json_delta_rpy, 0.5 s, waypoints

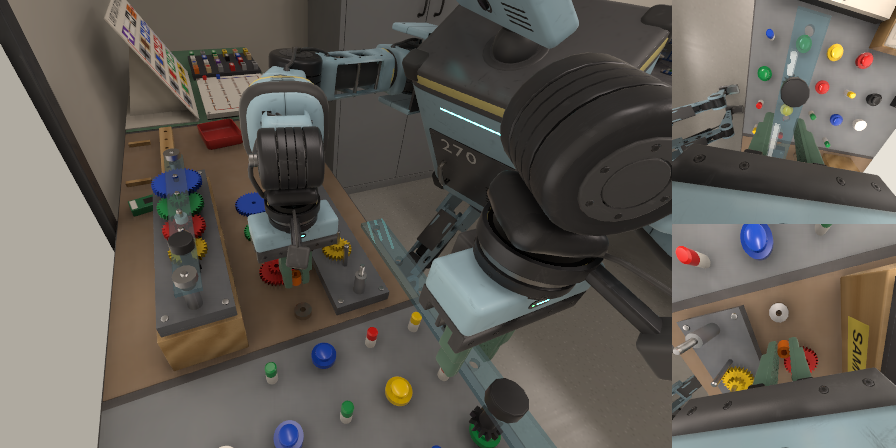R 586 -1 44, 0 0 -100, 96 -29 0, 16. L 570 254 172, 0 0 -100, 96 -30 0, 29. Base. Camera 771 291 458, -50 -56 -66, -77 63 5

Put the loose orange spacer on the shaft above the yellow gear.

{"right": {"position": {"x": -62.3, "y": -13.3, "z": 68.6}, "grip": 0.07}, "left": {"position": {"x": -0.2, "y": -0.1, "z": 0.0}, "grip": 0.16}}
